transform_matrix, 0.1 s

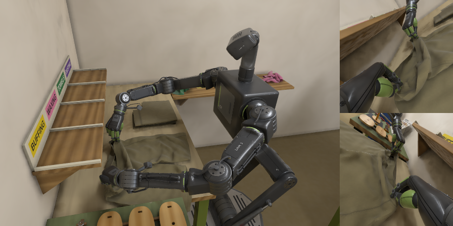R 625 -133 66, 11 9 -99, 42 90 13, 0, tips 19 61 116, 25 49 123, 5 44 121, -10 43 56, -22 42 51. L 648 167 63, 18 -25 -95, -54 78 -31, 0, tips 14 -42 124, 24 -47 125, 6 -48 125, -10 -43 56, -22 -42 51. Base. Camera 563 908 844, -18 -84 -52, -98 21 1
right matrix: -0.900 0.421 0.112 0.625 0.431 0.898 0.092 -0.133 -0.061 0.131 -0.989 0.066; gripper: 0.000; thumb: 0.019 0.061 0.116; index: 0.025 0.049 0.123; middle: 0.005 0.044 0.121; ring: -0.010 0.043 0.056; little: -0.022 0.042 0.051
left matrix: -0.824 -0.539 0.176 0.648 -0.567 0.784 -0.252 0.167 -0.002 -0.307 -0.952 0.063; gripper: 0.000; thumb: 0.014 -0.042 0.124; index: 0.024 -0.047 0.125; middle: 0.006 -0.048 0.125; ring: -0.010 -0.043 0.056; little: -0.022 -0.042 0.051
base: 0.000 0.000 0.000

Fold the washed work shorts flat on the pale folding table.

right matrix: -0.898 0.416 0.146 0.633 0.431 0.898 0.092 -0.152 -0.093 0.146 -0.985 0.073; thumb: 0.020 0.074 0.107; index: 0.019 0.036 0.117; middle: 0.004 0.036 0.116
left matrix: -0.823 -0.540 0.177 0.647 -0.568 0.784 -0.252 0.166 -0.003 -0.308 -0.952 0.070; thumb: 0.021 -0.081 0.101; index: 0.016 -0.028 0.115; middle: 0.004 -0.030 0.113; little: -0.021 -0.041 0.051
